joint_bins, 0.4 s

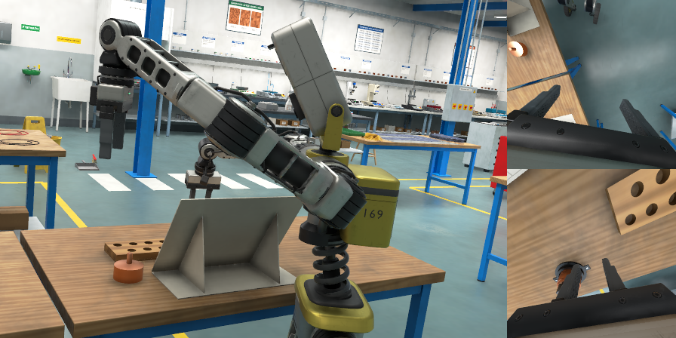R joints 93 95 -100 103 -104 81 -97, 343 -543 145, 6 -20 -98, 96 28 0, 40. L joints 122 31 -92 61 -72 115 -147, 502 234 448, 0 0 -100, 0 100 0, 110. Torso joints 485. Base. Camera 302 1314 637, -7 -98 -18, -99 5 12

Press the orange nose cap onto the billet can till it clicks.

121 81 131 137 129 143 217 92 127 129 128 130 128 127 129 255 130 128 128 128
